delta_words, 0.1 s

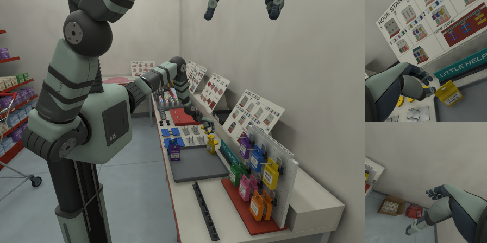R 90 -32 375, 0 100 0, 96 0 -28, 81, tips 13 -10 103, 18 89 104, 3 89 105, -11 90 102. L 169 563 1202, 22 96 -15, -87 13 -48, 12, tips 12 -27 104, 20 -52 105, 5 -52 105, -8 -34 55. Base. Camera 1523, 0 38 93, 100 0 0

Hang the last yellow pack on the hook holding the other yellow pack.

R right 0 tipaway 0 L down 4 away 1 tipaway 0 close 1t500500500i500500499m500500500r500500500 B500500500
